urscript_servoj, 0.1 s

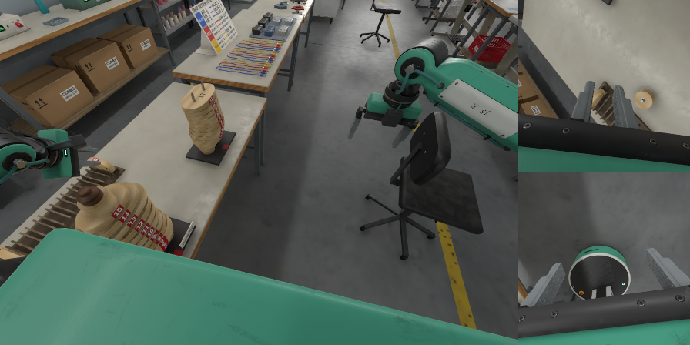R joints 83 41 -75 97 -94 101 -120, 611 -209 1054, 0 0 -100, -9 -100 0, 110. L joints 114 120 -113 133 -118 62 -54, 395 561 1022, 61 13 -78, -74 -27 -62, 26. Torso joints 669. Base. Camera 126 17 1452, 59 13 -80, 22 -98 0
servoj([1.4451, 0.7131, -1.3053, 1.6929, -1.6407, 1.7591, -2.0957]) # right
rq_move(0) # right
servoj([1.9835, 2.0961, -1.9661, 2.3164, -2.0628, 1.0831, -0.9408]) # left
rq_move(196) # left
set_torso([0.669])
set_base([0.000, 0.000, 0.0000])

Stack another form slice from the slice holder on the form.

servoj([1.4443, 0.7125, -1.3061, 1.6919, -1.6420, 1.7583, -2.0962]) # right
servoj([1.9391, 2.1875, -1.9233, 2.2148, -1.8503, 1.0825, -1.2262]) # left
set_base([0.000, 0.000, 0.0001])
